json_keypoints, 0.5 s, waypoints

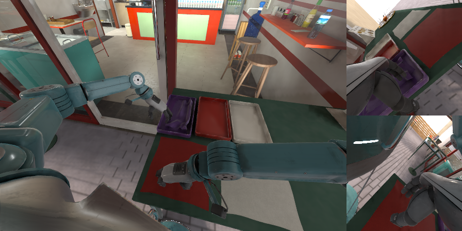R 257 95 73, 0 -1 -100, -28 96 -1, 55, tips 15 12 124, 21 82 126, 4 82 125. L 499 310 51, -1 5 -100, -27 96 5, 65, tips 15 -7 124, 21 -87 125, 4 -87 125. Base. Head 28 46. Camera 142 38 535, 61 33 -72, 47 -88 0
{"right": {"points": [257.3, 95.3, 192.9, 267.8, 58.5, 73.1, 247.0, 130.8, 72.7], "thumb": [15.0, 11.8, 124.2], "index": [21.3, 82.1, 125.5], "middle": [4.1, 81.9, 125.5]}, "left": {"points": [501.1, 303.7, 170.6, 487.8, 350.6, 52.9, 511.1, 268.7, 48.5], "thumb": [15.2, -6.8, 124.4], "index": [20.7, -86.9, 125.3], "middle": [3.7, -87.1, 125.1]}, "base": [0.0, 0.0, 0.000], "head": [0.489, 0.804]}

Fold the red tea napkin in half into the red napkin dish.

{"right": {"points": [257.4, 95.3, 193.0, 268.0, 58.3, 73.2, 247.1, 131.1, 72.8], "thumb": [15.2, 12.5, 124.2], "index": [21.3, 81.9, 125.5], "middle": [4.2, 81.2, 125.5]}, "left": {"points": [501.3, 299.6, 145.9, 488.2, 346.7, 28.3, 511.6, 264.5, 23.9], "thumb": [15.6, -7.2, 124.3], "index": [20.6, -87.1, 125.3], "middle": [3.8, -86.5, 125.1]}, "base": [0.1, -0.1, 0.000]}
